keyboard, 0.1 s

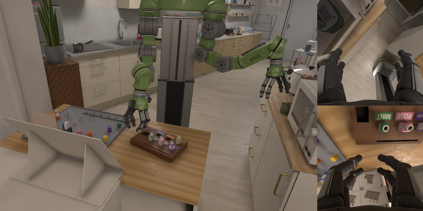R -88 539 881, -10 98 -18, 83 -2 -56, 36, tips 19 -26 147, 18 26 147, -18 26 147, -18 -25 146. L 638 419 1071, 14 98 -15, -91 6 -41, 126, tips 18 74 147, 18 -74 147, -18 -74 147, -18 74 147. Base. Camera 672, 2 43 90, 100 -4 0

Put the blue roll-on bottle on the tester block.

R> a29 s1
